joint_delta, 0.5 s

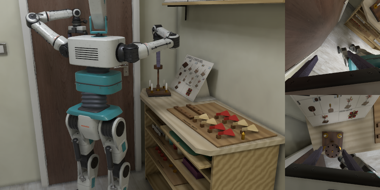R joints 100 32 -87 78 -84 101 110, 536 -193 1079, 1 -2 -100, -90 -45 0, 84. L joints 17 124 16 124 137 -96 37, 263 326 1198, 0 0 -100, 0 -100 0, 128. Torso joints 408. Base. Camera -1441 -1078 1492, 85 44 -29, 46 -89 -1

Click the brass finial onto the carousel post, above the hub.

R587581473560569540488458 L499501501501501501501500 B500500500
